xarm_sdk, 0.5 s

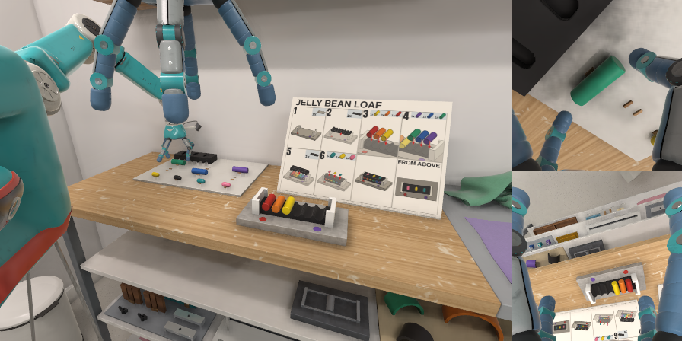R 354 -3 327, 0 0 -100, 0 100 0, 126, tips 0 -73 123, 72 0 123, 0 72 123, -72 0 123. L 217 721 41, 0 0 -100, 88 -47 0, 73, tips 0 43 123, 103 0 101, 0 -43 123, -104 0 100. Base. Camera 381 -248 348, 13 92 -37, 99 -14 -1
right.set_servo_cartesian([354.3, -2.9, 326.8, 180.0, -0.1, -180.0])
right.set_gripper_position(850)
right.move_thumb(0.0, -72.6, 123.2)
right.move_index(72.4, 0.0, 123.3)
right.move_middle(0.0, 72.4, 123.3)
right.move_ring(-72.4, 0.0, 123.3)
left.set_servo_cartesian([216.8, 721.3, 40.6, -179.9, 0.1, 61.8])
left.set_gripper_position(494)
left.move_thumb(0.0, 43.3, 123.0)
left.move_index(103.5, 0.0, 100.9)
left.move_middle(0.0, -43.4, 123.4)
left.move_ring(-104.0, 0.0, 100.2)
base.move(0.0, 0.0, 0.0)

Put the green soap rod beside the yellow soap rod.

right.set_servo_cartesian([354.2, -3.0, 326.8, 180.0, -0.1, -180.0])
left.set_servo_cartesian([216.0, 720.4, 28.5, -179.9, 0.1, 61.8])
left.move_thumb(0.0, 43.4, 123.0)
left.move_index(103.9, 0.0, 100.6)
left.move_ring(-105.7, 0.0, 98.4)
base.move(0.2, 0.0, 0.0)
